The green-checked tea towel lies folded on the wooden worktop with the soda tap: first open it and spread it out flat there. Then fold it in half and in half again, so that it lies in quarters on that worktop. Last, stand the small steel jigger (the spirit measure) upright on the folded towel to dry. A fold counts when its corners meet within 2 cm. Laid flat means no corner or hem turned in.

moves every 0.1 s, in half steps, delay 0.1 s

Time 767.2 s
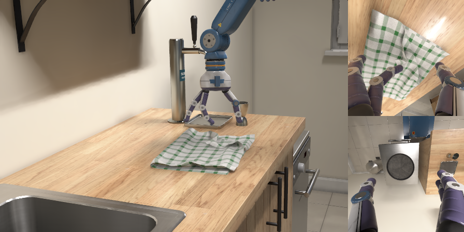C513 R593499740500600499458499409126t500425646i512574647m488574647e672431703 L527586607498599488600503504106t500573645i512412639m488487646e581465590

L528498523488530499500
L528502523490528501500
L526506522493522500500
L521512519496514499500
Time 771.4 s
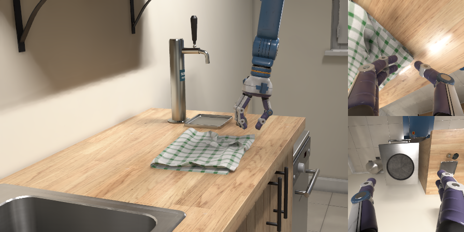C513 R593499740500600499458499409126t500425646i512574647m488574647e672431703 L553592609480598494594520529035t500526645i512474647m488475647e586457588

L513522495
L513522495
L513522492
L513520492
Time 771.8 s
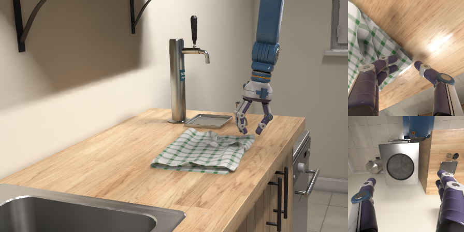C513 R593499740500600499458499409126t500425646i512574647m488574647e672431703 L553596609481598494594520528035t500526645i512475647m488475647e584460590

L512516493
L512512493
hold
hold
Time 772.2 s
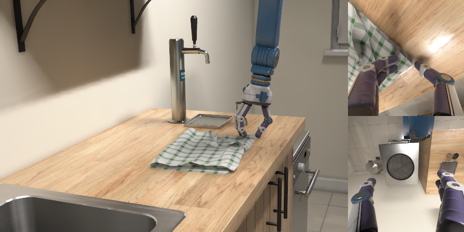C513 R593499740500600499458499409126t500425646i512574647m488574647e672431703 L553598609481598494594520528035t500526645i512475647m488475647e583462592

hold
L510504492
L507504493
L506504492
L504504491
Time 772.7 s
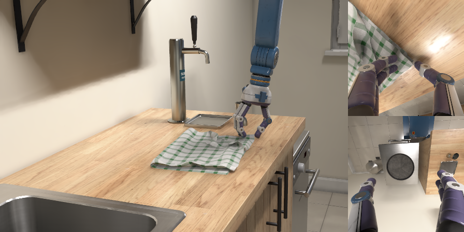C513 R593499740500600499458499409126t500425646i512574647m488574647e672431703 L553598609480598494594520528035t500526645i512475647m488475647e583463591

L502502489
L501500491
L502500489498498499500
L504500491
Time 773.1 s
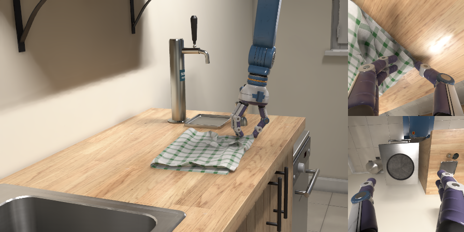C513 R593499740500600499458499409126t500425646i512574647m488574647e672431703 L550598608481598494594520529035t500526645i512475647m488475647e583463590

L505498489501500498500
L507498490501500498500
L509500490
hold
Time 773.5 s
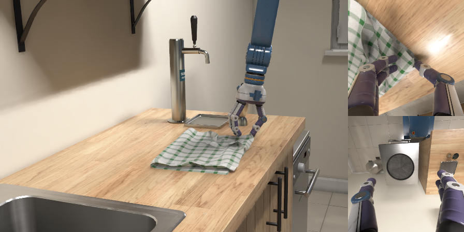C513 R593499740500600499458499409126t500425646i512574647m488574647e672431703 L549597608482598495594519529035t500526645i512475647m488475647e583463588

hold
hold
hold
hold
L514504490499500497500t500495500i500505500m500505500
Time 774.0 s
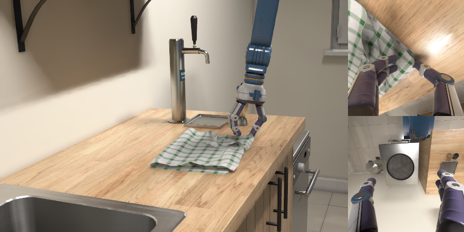C513 R593499740500600499458499409126t500425646i512574647m488574647e672431703 L549597608482598495594519529035t500526645i512475647m488475647e583462588

L516504491501500496500
Lt500495500i500505500m500505500
L514502493501500496500t500495500i500505500m500505500
L516502491501500496500t500495500i500505500m500505500
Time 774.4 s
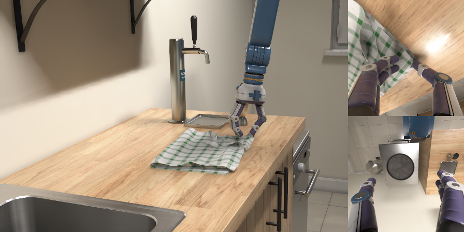C513 R593499740500600499458499409126t500425646i512574647m488574647e672431703 L549597608484599495594516529026t500522645i512479647m488479647e583463587

L514502490502500497500t500495500i500505500m500505500
L514502490502500497500t500495500i500505500m500505500
L514502490501500496500t500495500i500505500m500505500
Lt500495500i500505500m500505500
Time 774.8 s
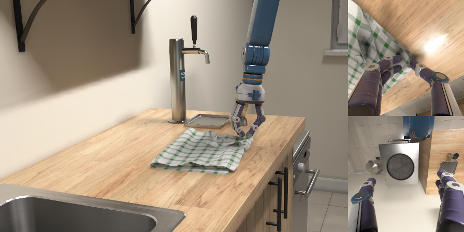C513 R593499740500600499458499409126t500425646i512574647m488574647e672431703 L549597608488599497595513529015t500516645i512484647m488484647e582463586

L514500490499502497500t500495500i500505500m500505500
L514498490501502496500t500495500i500505500m500505500
L514498490501500496500t500495500i500505500m500505500
L512500489501500496500t500495500i500505500m500505500
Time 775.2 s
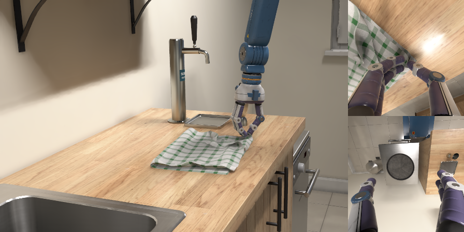C513 R593499740500600499458499409126t500425646i512574647m488574647e672431703 L550597608491600497595509529003t500510645i512490647m488490647e582463586

L512500489501500496500t500495500i500505500m500505500
Lt500495500i500506500m500506500
Lt500494499i500506499m500506499
Lt500493497i500506497m500506497
